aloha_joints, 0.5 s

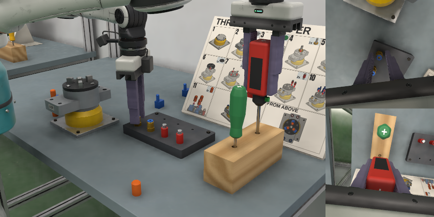R joints 101 41 -95 64 96 -96 8, 576 -336 176, 0 0 -100, -25 97 -1, 42. L joints 83 3 -91 83 83 -88 35, 428 -56 47, 0 0 -100, 71 70 0, 31. Torso joints 384. Base. Camera 53 -853 414, 46 81 -37, 86 -50 -3
[1.445, 0.049, -1.585, 1.452, 1.443, -1.535, 0.616, 0.24, 1.761, 0.720, -1.654, 1.113, 1.675, -1.671, 0.138, 0.33, 0.384, 0.000, 0.000, 0.000]

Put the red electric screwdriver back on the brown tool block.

[1.445, 0.049, -1.584, 1.453, 1.443, -1.536, 0.617, 0.24, 1.737, 0.722, -1.654, 1.122, 1.666, -1.650, 0.143, 0.25, 0.384, 0.000, 0.000, 0.000]
